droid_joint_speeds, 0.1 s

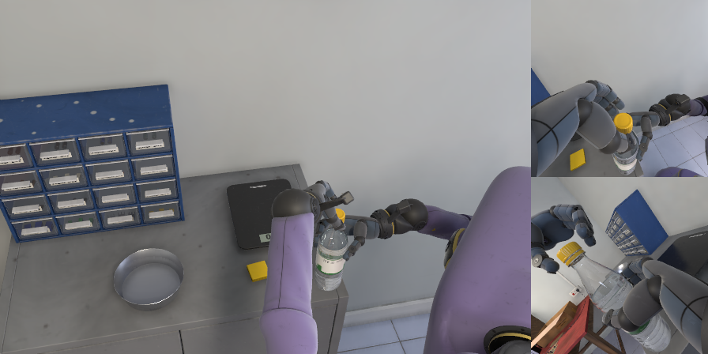R joints 26 14 -41 122 -155 41 -91, 448 63 125, 1 99 -12, 100 -1 -1, 51, tips 17 9 106, 26 76 107, 7 76 107. L joints 111 45 -91 106 123 -50 22, 455 69 228, -41 -41 -81, -71 70 0, 45, tips 16 -10 105, 26 -70 106, 7 -70 106. Torso joints 320. Camera 179 756 997, 40 -62 -68, -83 -55 2

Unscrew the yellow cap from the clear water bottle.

[0.00, 0.00, 0.00, 0.00, 0.00, 0.00, 0.00, 0.56, 0.000, 0.000, 0.000, 0.000, 0.000, 0.000, 0.000, 0.000, 0.000, 0.00, 0.00, 0.00, 0.00, 0.00, 0.00, 0.00, 0.45, 0.000, 0.000, 0.000, 0.000, 0.000, 0.000, 0.000, 0.000, 0.000, 0.000]
